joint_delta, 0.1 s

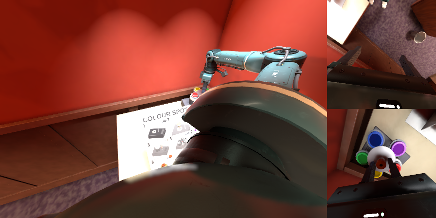R joints 65 100 -80 71 -82 79 141, 265 -698 172, -2 -1 -100, -19 98 0, 36. L joints 128 34 -94 85 -59 110 -124, 435 165 490, 0 0 -100, 0 100 0, 110. Torso joints 499. Base. Head -50 44. Camera 82 -63 580, 46 -55 -70, -77 -64 0

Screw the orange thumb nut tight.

R489500509501499499236500 B500500500
